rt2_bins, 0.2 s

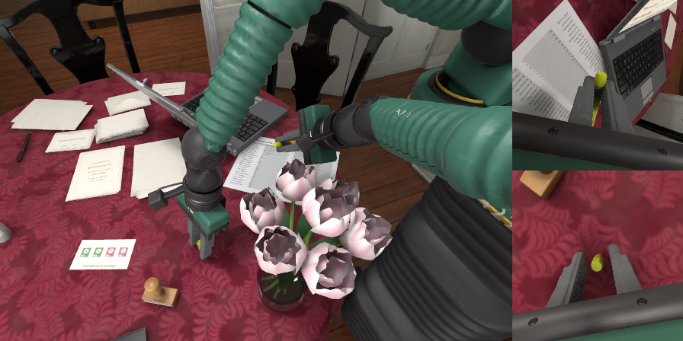R 596 -251 24, 21 6 -97, 29 -96 0, 30. L 347 -361 130, 25 -69 -68, -19 -73 66, 11. Camera 590 65 590, -25 -61 -75, -92 40 -2

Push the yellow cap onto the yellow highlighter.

0 128 128 128 128 128 128 199 128 128 128 128 128 128 241
